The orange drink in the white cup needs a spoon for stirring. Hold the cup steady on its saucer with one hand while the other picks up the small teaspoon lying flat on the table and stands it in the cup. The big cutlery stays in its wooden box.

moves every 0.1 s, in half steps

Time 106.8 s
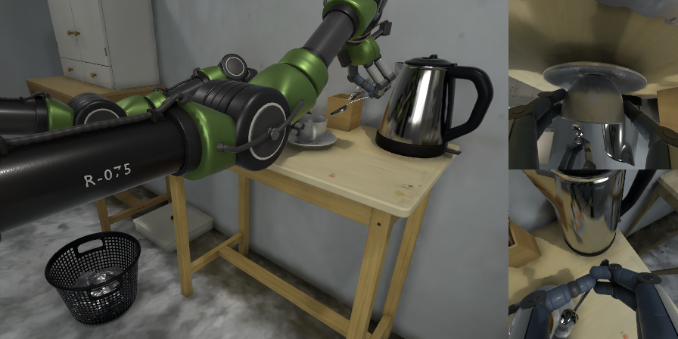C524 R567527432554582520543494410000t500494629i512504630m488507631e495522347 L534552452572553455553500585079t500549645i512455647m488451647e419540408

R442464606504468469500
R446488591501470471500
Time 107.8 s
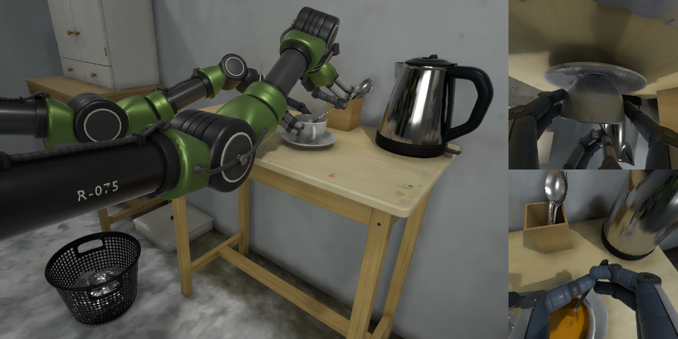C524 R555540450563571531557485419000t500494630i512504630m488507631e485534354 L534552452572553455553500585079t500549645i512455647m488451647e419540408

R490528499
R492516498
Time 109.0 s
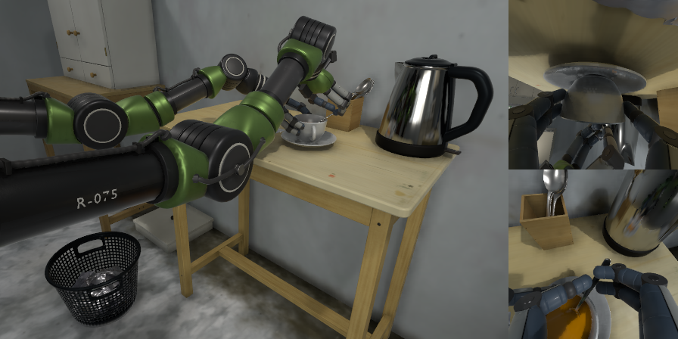C524 R554543450563571531557485419007t500487629i512511630m488512631e484538354 L534552452572553455553500585079t500549645i512455647m488451647e419540408

Rt500490501i500512501m500510500
Rt500495500i500507501
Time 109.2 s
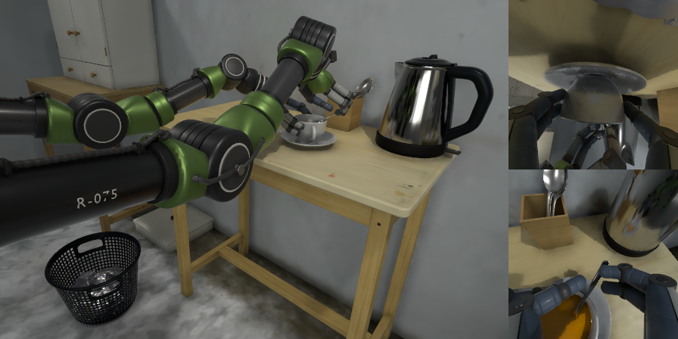C524 R554543450563571531557485419019t500482630i512517630m488518630e484538354 L534552452572553455553500585079t500549645i512455647m488451647e419540408

Ri500503500m500502500
hold
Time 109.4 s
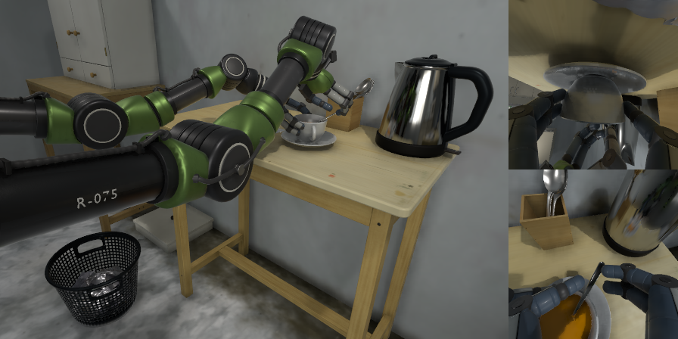C524 R554543450563571531557485419021t500481629i512519631m488519631e484538354 L534552452572553455553500585079t500549645i512455647m488451647e419540408

R496496498t500493500i500506500m500506500
R495492496
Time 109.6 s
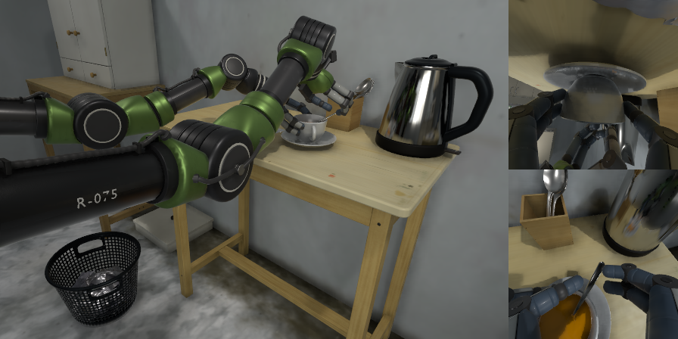C524 R554543450563571531557485419027t500477630i512521631m488521631e484538354 L534552452572553455553500585079t500549645i512455647m488451647e419540408

R491486494 Lt500496500i500503500m500503500
R487478491 Lt500499500i500501500m500501500
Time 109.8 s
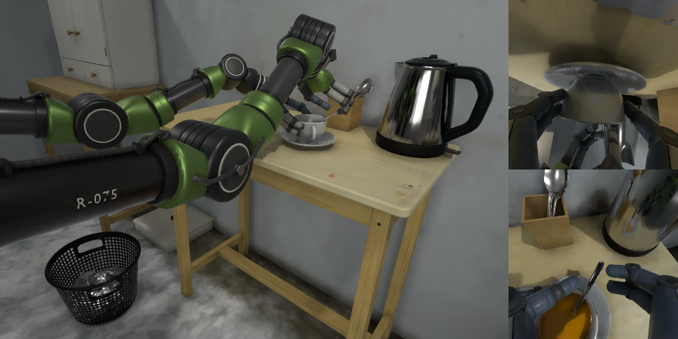C524 R554542450563571531557485419033t500474630i512524631m488524631e484538354 L534552452572553455553500585080t500549645i512454647m488451647e419540408

R481466486 Lt500501500i500499500m500499500
R474454478 Lt500503500i500497500m500497500
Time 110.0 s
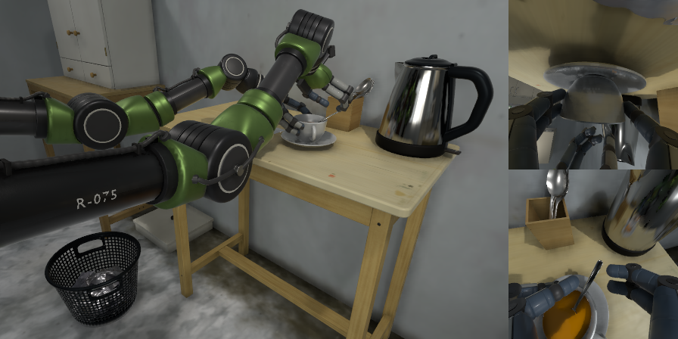C524 R552539449563571531557485419034t500474630i512525631m488525631e484538354 L534552452572553455553500585082t500551645i512453647m488450647e419540408

R469440465 L493496500t500504500i500496500m500496500
R465428451 L484490505t500507500i500491500m500493500
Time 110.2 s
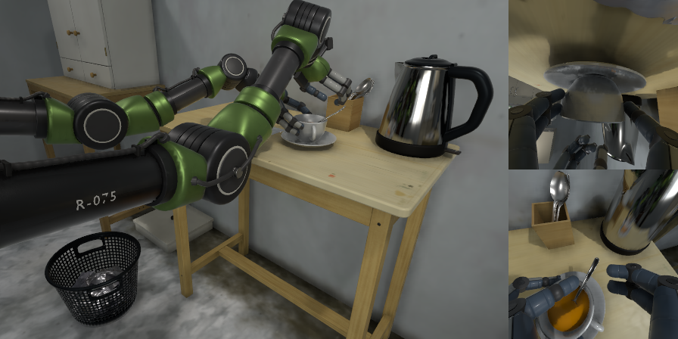C524 R549534446563571532557485419034t500474630i512525631m488525631e483539354 L534552452572553455553500585087t500553645i512451647m488447647e419540408

R465426441498502501500 L473482513t500514500i500483500m500485500
R471434436 L461472520t500516500i500482500m500486500
